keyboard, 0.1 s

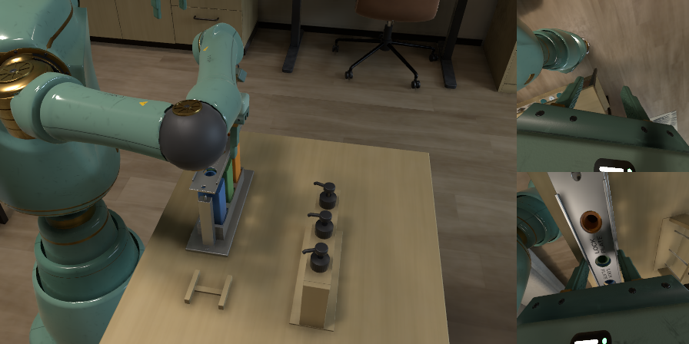R -81 608 769, -4 99 -17, 98 0 -21, 50. L -223 483 1184, -9 99 9, 71 0 70, 68. Base. Camera 776, 0 66 75, 100 0 0

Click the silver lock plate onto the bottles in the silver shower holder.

R> s1 x10
